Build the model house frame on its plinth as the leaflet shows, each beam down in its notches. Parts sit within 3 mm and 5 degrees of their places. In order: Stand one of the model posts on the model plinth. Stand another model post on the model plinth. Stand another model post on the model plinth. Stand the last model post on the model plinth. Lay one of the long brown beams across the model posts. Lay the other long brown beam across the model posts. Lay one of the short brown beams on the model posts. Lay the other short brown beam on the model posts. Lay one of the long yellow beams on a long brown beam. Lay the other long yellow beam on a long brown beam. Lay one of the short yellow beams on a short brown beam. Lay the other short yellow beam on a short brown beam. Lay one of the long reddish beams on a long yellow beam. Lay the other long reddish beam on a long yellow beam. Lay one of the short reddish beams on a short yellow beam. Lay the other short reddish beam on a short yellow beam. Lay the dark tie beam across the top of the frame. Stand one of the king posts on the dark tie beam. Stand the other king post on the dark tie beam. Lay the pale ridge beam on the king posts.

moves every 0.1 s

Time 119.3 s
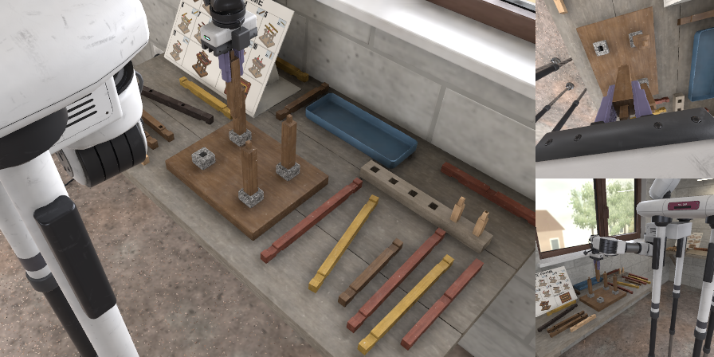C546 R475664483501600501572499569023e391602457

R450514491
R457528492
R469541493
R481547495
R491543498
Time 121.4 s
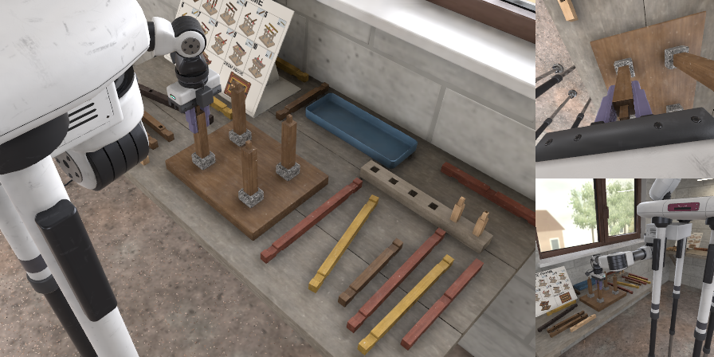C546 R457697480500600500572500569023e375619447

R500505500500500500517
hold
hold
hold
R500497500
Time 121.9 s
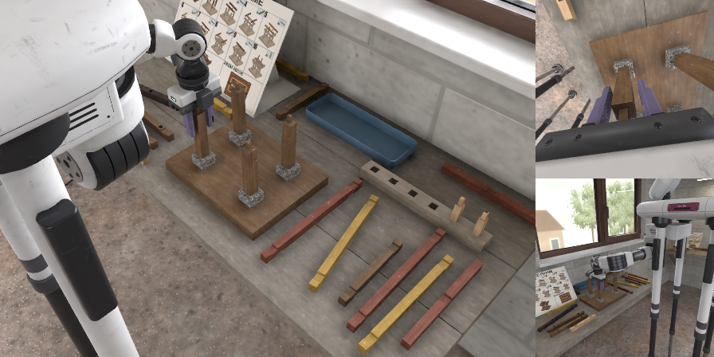C546 R457698480500600500572500569040e375620447

R500485500
R500473501
R495467507
R488469514
R479487523
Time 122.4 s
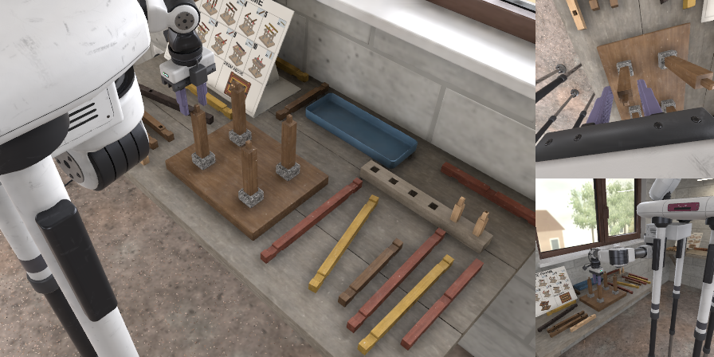C546 R455685483500600501572499569040e374612445

R472508529499500500492
R469520533
R469523534
R468523534
R468523533
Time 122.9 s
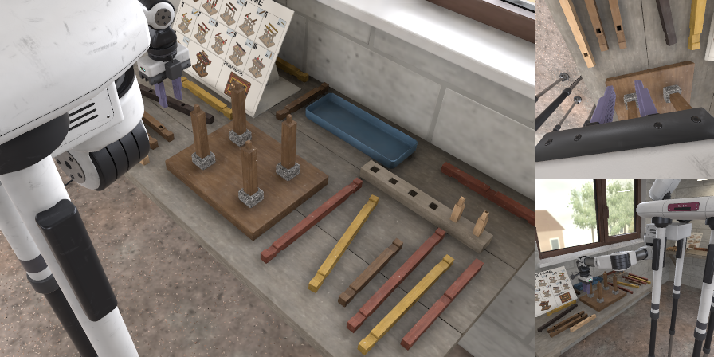C546 R437695502500600499572500569032e372617443

R469523532e500516502
R469523532e503517503
R470523533501501500500e505515505
R471523534e509516509
R473526533
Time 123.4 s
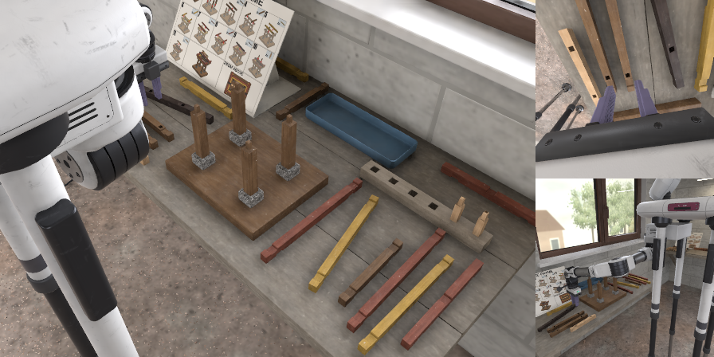C546 R421708520501600499573500569032e374626445

R476527530
R483526520
R491523510
R497514503
hold
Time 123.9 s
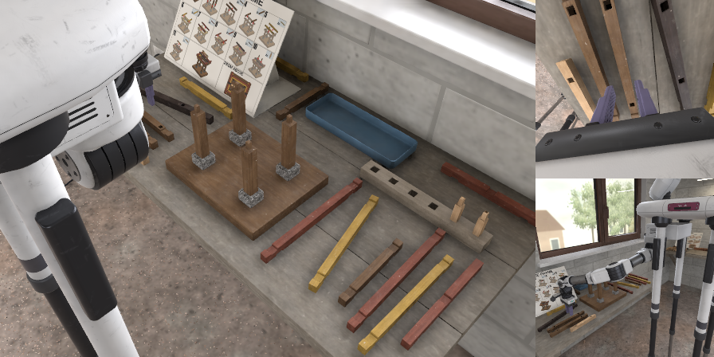C546 R414719528500600500573500569032e379634449

hold
hold
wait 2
R500499501
R500497501
hold
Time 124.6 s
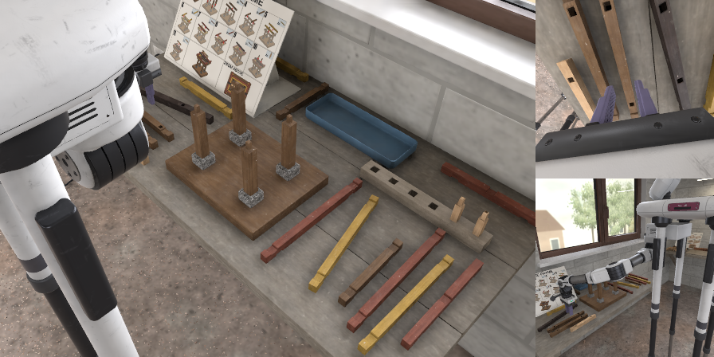C546 R414718528500600500573500569032e379633449

hold
hold
R500515500
R501529500
R502532501
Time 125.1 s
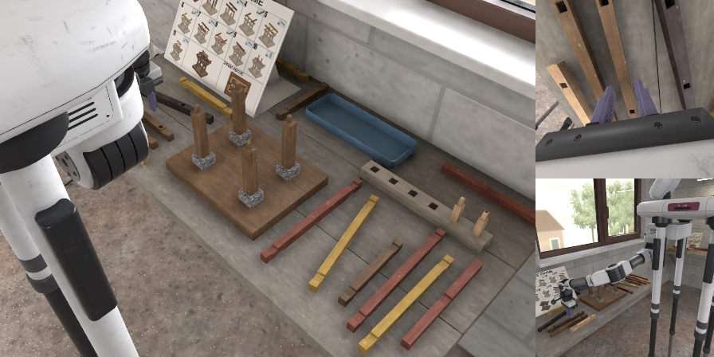C546 R415726528500600500573500569032e380636449

R501526501
R501515500
hold
R500501499
R500500499500500500468
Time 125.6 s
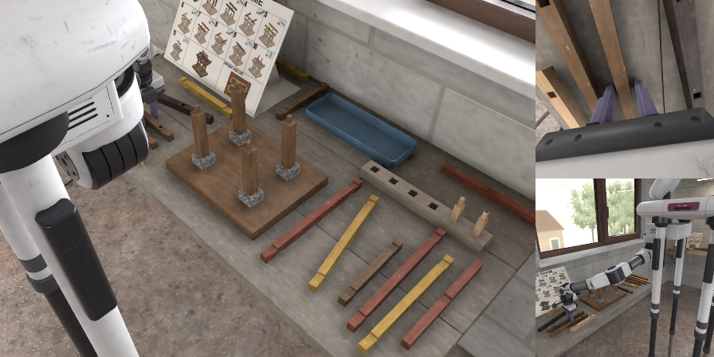C546 R415731528500600500573500569032e382640450

R500500500
hold
hold
hold
hold
R500499500
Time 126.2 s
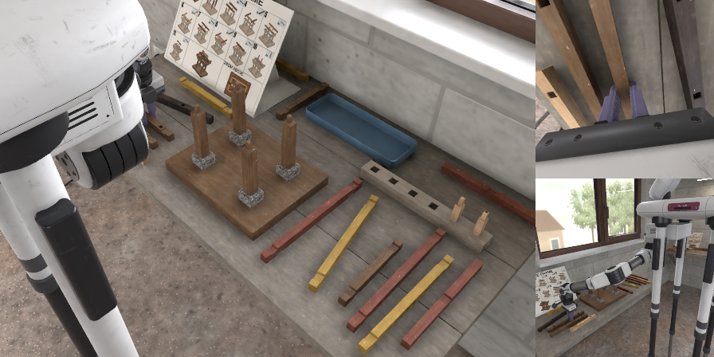C546 R415731528500600500573500569017e382640450

R500492500
R500484500
R500480500
R500481500
R500488500
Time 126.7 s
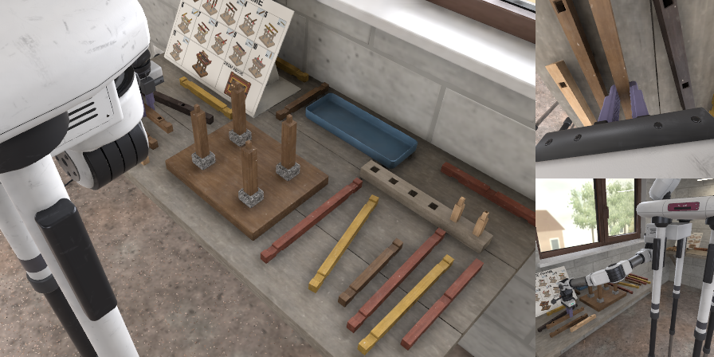C546 R415724528500600500573500569017e380636450

hold
hold
hold
hold
R500484500
R501467499
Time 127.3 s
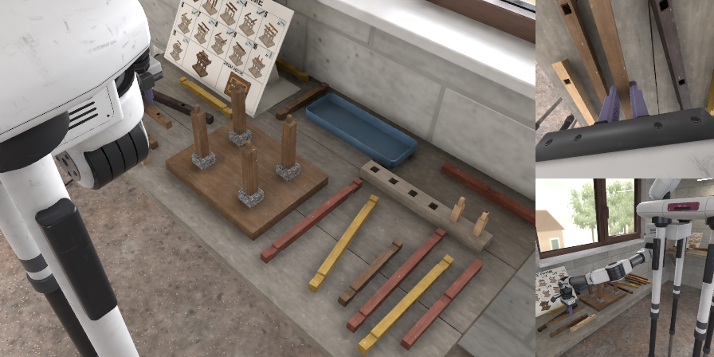C546 R415720528500600500573500569017e379634449

R505455495
R511451491
R517451488e493476495
R523454485
R530461480
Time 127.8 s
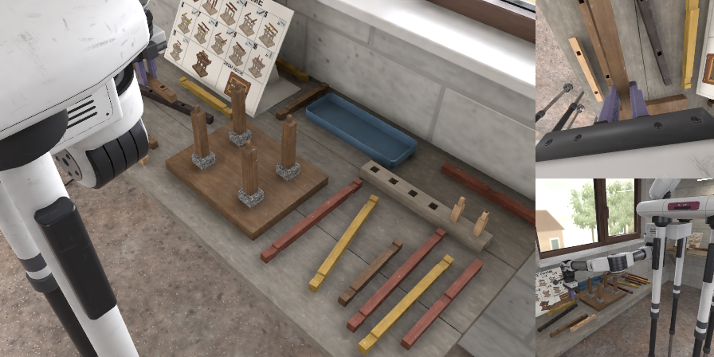C546 R424693522500600500573500569017e375620447

R535468475
R539474472
R543479471
R544485469
R543489466
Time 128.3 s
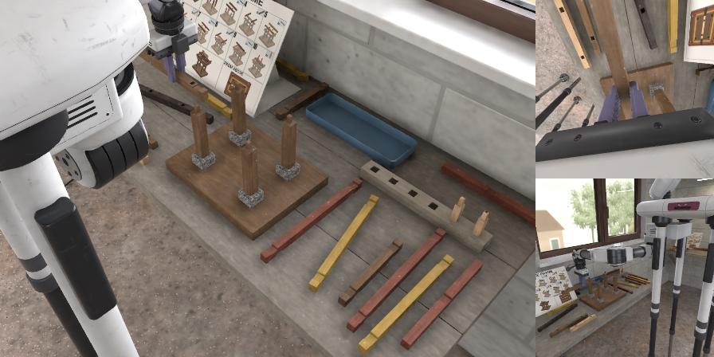C546 R446681506500600500573500569017e376612447

R542491464500499500500
R542491463
R539490461
R535490460
R530490457
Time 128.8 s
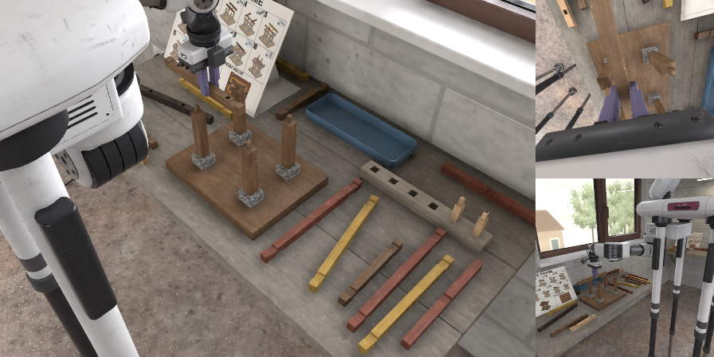C546 R466676484500600501572500569017e382607451

R527492454
R522494451
R517498452499500500500
R511506464
R507513478e505509505
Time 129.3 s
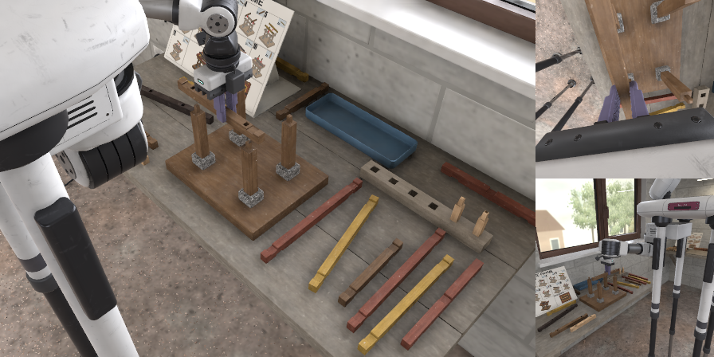C546 R476676462500600500572500570017e386603454

R503511490
hold
hold
hold
hold
R501501501
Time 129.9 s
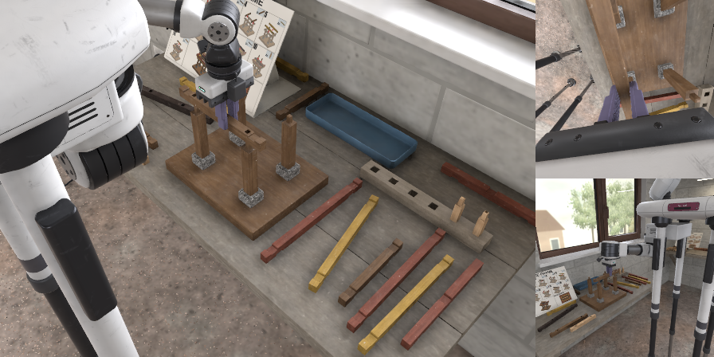C546 R476678460500600500572500569017e387606455

R501503502
R501505501
R500507500
R500509500
R500509500
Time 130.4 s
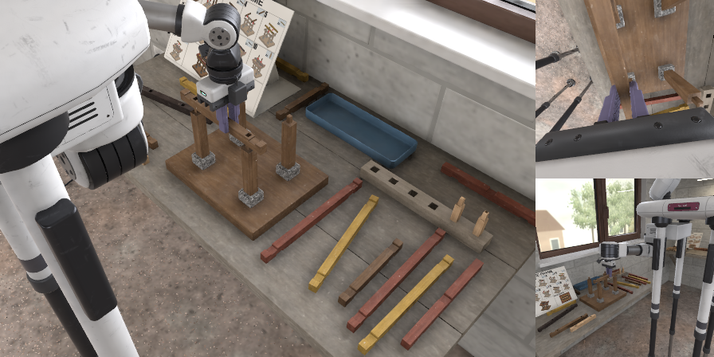C546 R476681461500600500572500569017e387607456

R500509500
R500508500
R500505500
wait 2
R500501501500500500515
hold
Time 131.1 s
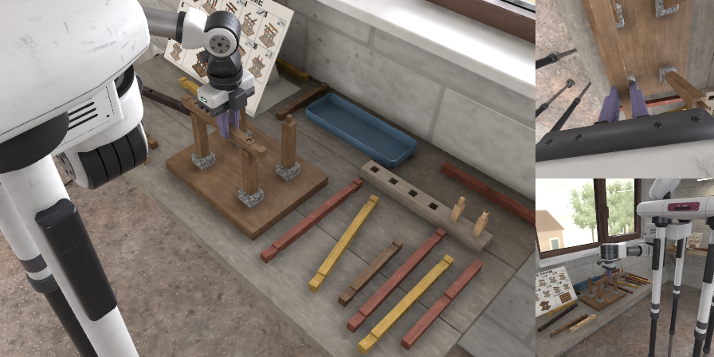C546 R476684461500600500572500569017e387609456

hold
R500501500
hold
hold
R500493499
